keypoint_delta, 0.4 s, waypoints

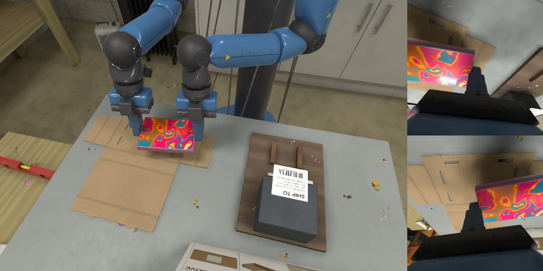R -197 537 408, -5 97 -25, 99 2 -11, 0. L -29 539 389, 0 97 -26, 100 -2 -10, 0. Base. Camera 1385, -2 81 58, 100 3 0

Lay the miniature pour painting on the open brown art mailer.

R504500500504501500504500500 L496498500498499500489499501 B505501472
